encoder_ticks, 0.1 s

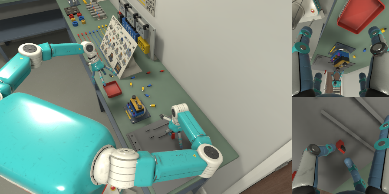R joints 43 62 -58 95 71 -77 89, 439 -371 60, 0 -1 -100, 65 -76 0, 30, tips 0 -22 123, 93 0 111, 0 21 123, -94 0 110. L joints 80 37 -87 58 -58 66 61, 567 137 167, -8 -44 -90, 81 49 -32, 126, tips 0 73 123, 73 0 123, 0 -73 123, -73 0 123. Torso joints 580. Base. Camera -145 -409 1057, 59 22 -77, 39 -92 3
2534,2758,1386,3128,2861,1175,3057,30,0,-22,123,93,0,111,0,21,123,-94,0,110,2961,2469,1062,2702,1393,2794,2738,126,0,73,123,73,0,123,0,-73,123,-73,0,123,580,0,0,2048

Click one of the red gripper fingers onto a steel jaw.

2533,2743,1358,3101,2851,1206,3052,30,0,-22,123,97,0,108,0,22,123,-97,0,107,2961,2469,1062,2702,1393,2793,2738,126,0,73,123,73,0,123,0,-73,123,-73,0,123,580,0,0,2048
